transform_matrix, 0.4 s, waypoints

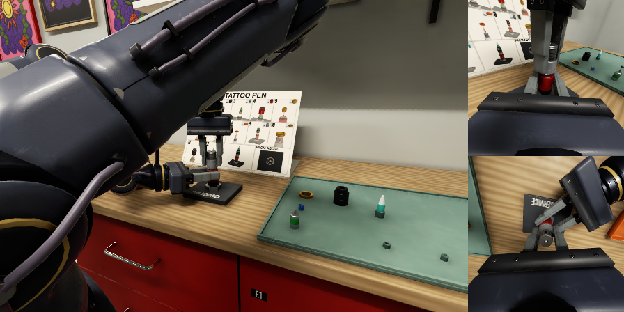R 542 -98 97, 0 0 -100, -25 97 0, 29. L 543 -99 61, 73 -68 -9, -68 -73 0, 29. Base. Camera 16 -403 288, 87 40 -29, 41 -91 -3
right matrix: -0.968 -0.250 -0.003 0.542 -0.250 0.968 0.003 -0.098 0.002 0.003 -1.000 0.097; gripper: 0.029
left matrix: 0.067 -0.682 0.728 0.543 -0.064 -0.731 -0.679 -0.099 0.996 -0.001 -0.093 0.061; gripper: 0.029
base: 0.000 0.000 0.000

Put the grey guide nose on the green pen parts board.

right matrix: -0.968 -0.249 -0.003 0.543 -0.249 0.968 0.003 -0.099 0.003 0.004 -1.000 0.153; gripper: 0.000
left matrix: 0.068 -0.682 0.728 0.543 -0.064 -0.731 -0.679 -0.099 0.996 0.000 -0.093 0.061; gripper: 0.000
